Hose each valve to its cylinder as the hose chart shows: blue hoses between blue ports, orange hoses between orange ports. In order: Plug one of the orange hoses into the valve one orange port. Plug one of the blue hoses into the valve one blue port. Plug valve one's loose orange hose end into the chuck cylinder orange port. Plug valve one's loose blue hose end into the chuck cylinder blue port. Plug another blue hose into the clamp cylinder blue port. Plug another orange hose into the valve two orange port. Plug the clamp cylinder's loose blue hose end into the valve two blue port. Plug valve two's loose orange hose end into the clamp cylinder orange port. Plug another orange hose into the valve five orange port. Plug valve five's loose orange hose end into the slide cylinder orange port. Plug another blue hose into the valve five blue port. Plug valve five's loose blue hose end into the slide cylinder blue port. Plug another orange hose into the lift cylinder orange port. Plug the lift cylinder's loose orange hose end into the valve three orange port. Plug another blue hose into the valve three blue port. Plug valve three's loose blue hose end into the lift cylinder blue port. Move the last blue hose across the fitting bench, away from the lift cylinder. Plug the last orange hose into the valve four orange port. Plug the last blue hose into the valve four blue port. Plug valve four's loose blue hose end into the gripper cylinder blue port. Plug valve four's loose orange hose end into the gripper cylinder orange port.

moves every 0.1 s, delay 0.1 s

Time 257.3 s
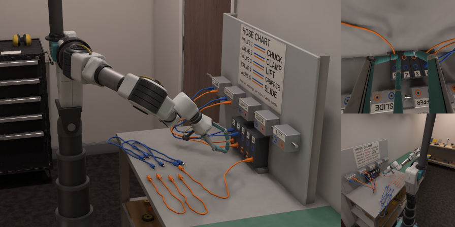C520 R557728772557578528508461592014t500493699i523513699m495504700e485639675

R466496499492474519500e494481493
R467499500492470516500e496485496
R468501500492466512500e501485500
R470503500493464509500
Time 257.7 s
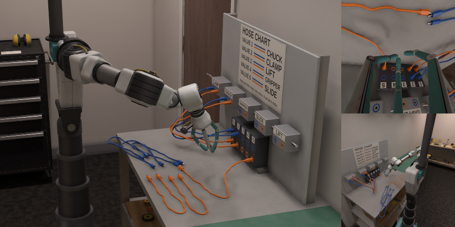C520 R544728772529590533487470594014t500493699i523513699m495504700e483632672

R470506500493462507500
R471508500494461505500
R472510500495461504500
R472511501496462503500e511494512
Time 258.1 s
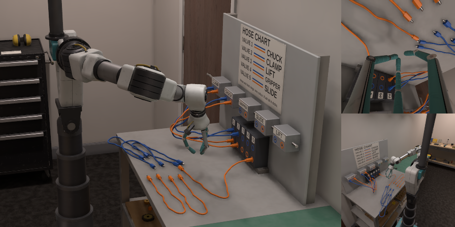C520 R533730772507594534449474582014t500493699i523513699m495504700e484628674

R474513501496463503500
R476515501496466502500
R482516501496471501500
R487517501496478501500
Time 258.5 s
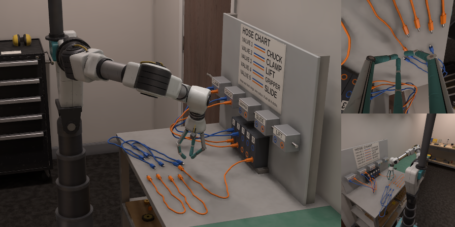C520 R524735772490595529420475555014t500493699i523513699m495504700e489626678

R494514501497486500500
R496511501497493500500
hold
hold
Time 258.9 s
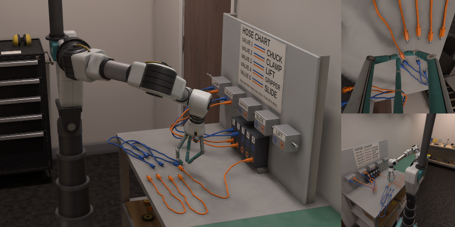C520 R521741771485596523412476542014t500493699i523513699m495504700e493627683

R499499501500500500500
R499499501
hold
hold
hold
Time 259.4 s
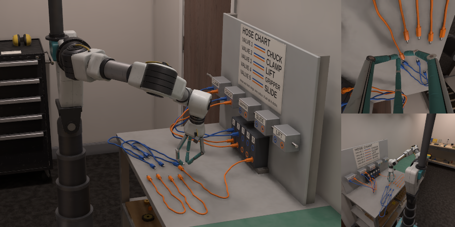C520 R521741771485596523412476542014t500493699i523513699m495504700e493628683

R498503501500502500500
R497508502500504500500
R497516504500506500500
R497521506500507500500
R498521506500506500500
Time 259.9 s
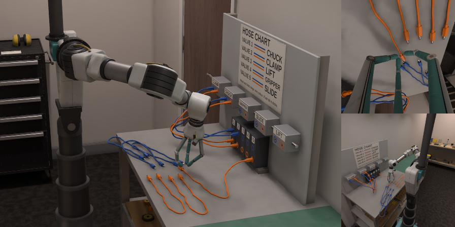C520 R521745772486596524414476546014t500493699i523513699m495504700e494629684

R498518504
R498513502500502500500
R498509501
R499504501
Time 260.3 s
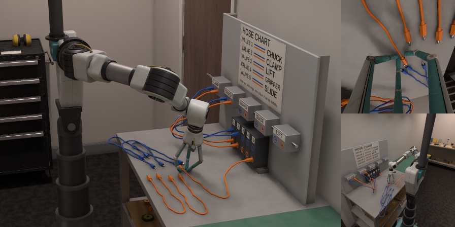C520 R521751773486596524417476549014t500494699i523513699m495504700e495632686

Rt500499501
Rt500498502
Rt500496503
Rt500494503
R498502501t500495501i491495500m505496496
Rt500503498i485491495
